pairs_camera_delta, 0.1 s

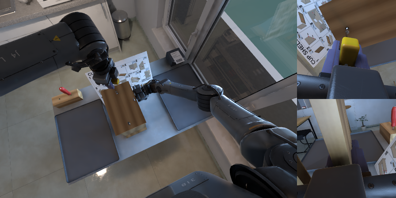R -149 -1 786, -91 38 -14, -41 -86 30, 20. L -164 -71 567, 0 33 95, -15 93 -32, 26. Base. Camera 963, 0 -33 -94

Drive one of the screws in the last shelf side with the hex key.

R: position x=+0 y=+1 z=+0 rotation rx=+0.0 ry=+0.3 rz=-0.4 grip=-20 | L: position x=-1 y=-1 z=+0 rotation rx=+0.0 ry=-8.7 rz=-25.1 grip=-26 | base forward=+0 left=+0 turn_left=+0.0
